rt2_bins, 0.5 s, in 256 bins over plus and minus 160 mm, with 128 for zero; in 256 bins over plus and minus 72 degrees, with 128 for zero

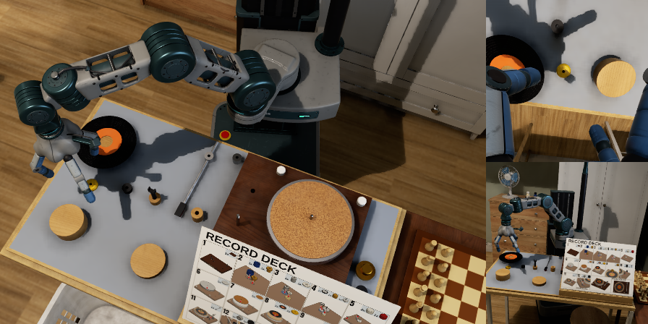R 417 -496 937, 0 -1 -100, 58 -81 0, 98, tips 0 -58 158, 124 0 138, 0 59 158, -124 0 138. Base. Camera 950 -46 2053, -45 -2 -89, -7 100 1

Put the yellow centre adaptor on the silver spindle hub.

0 120 131 53 128 128 132 165 128 142 108 128 128 128 128 114 109 128 128 128 128 128 128
